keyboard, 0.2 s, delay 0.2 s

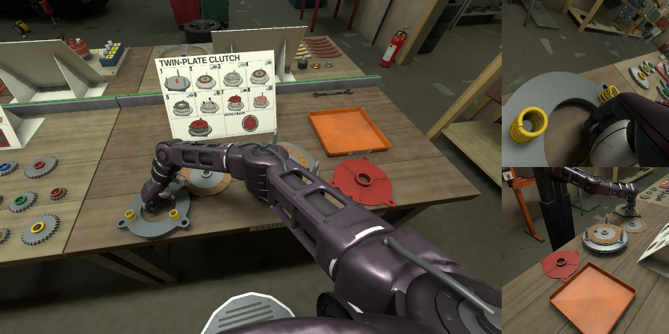R -270 565 291, 5 100 -1, -88 4 -48, 41, tips 15 8 105, 14 75 105, 4 47 90, -10 41 82, -20 40 73. Base. Head -13 52. Camera 1436, 0 79 62, 100 0 0

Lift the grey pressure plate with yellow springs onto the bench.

> r6 x23 thumb -1 6 0 index 0 -6 0
